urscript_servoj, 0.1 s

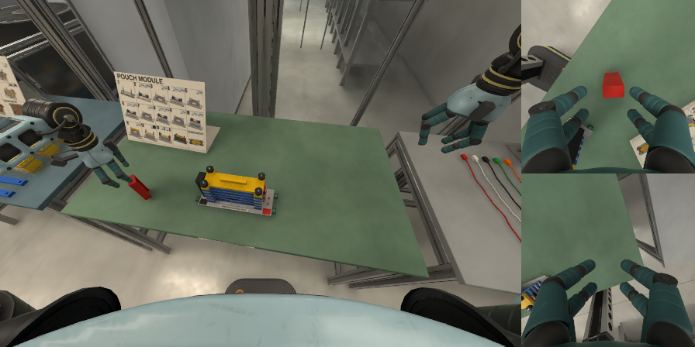R joints 84 75 -63 92 -91 112 -42, 450 -441 314, 0 0 -100, -53 -85 0, 33, tips 19 -25 131, 19 25 131, -19 25 131, -19 -24 131. L joints 67 79 -70 93 -94 88 46, 450 453 163, 0 -1 -100, 85 53 -1, 56, tips 18 36 131, 19 -36 131, -19 -36 131, -19 37 131. Torso joints 781. Base. Head 0 54. Camera 126 0 621, 58 0 -81, 0 -100 0
servoj([1.4727, 1.3015, -1.0955, 1.5987, -1.5900, 1.9501, -0.7276]) # right
rq_move(180) # right
set_thumb([0.019, -0.025, 0.131]) # right
set_index([0.019, 0.025, 0.131]) # right
set_middle([-0.019, 0.025, 0.131]) # right
set_ring([-0.019, -0.024, 0.131]) # right
servoj([1.1710, 1.3749, -1.2180, 1.6277, -1.6418, 1.5351, 0.7992]) # left
rq_move(126) # left
set_thumb([0.018, 0.036, 0.131]) # left
set_index([0.019, -0.036, 0.131]) # left
set_middle([-0.019, -0.036, 0.131]) # left
set_ring([-0.019, 0.037, 0.131]) # left
set_torso([0.781])
set_base([0.000, 0.000, 0.0000])
set_head([0.0016, 0.9499])

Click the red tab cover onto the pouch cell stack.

rq_move(179) # right
set_thumb([0.019, -0.024, 0.131]) # right
set_index([0.019, 0.024, 0.131]) # right
servoj([1.1475, 1.3901, -1.2257, 1.5964, -1.6504, 1.4955, 0.8072]) # left
rq_move(125) # left
set_thumb([0.018, 0.037, 0.131]) # left
set_index([0.019, -0.037, 0.131]) # left
set_middle([-0.019, -0.037, 0.131]) # left
set_base([0.000, 0.000, -0.0004])
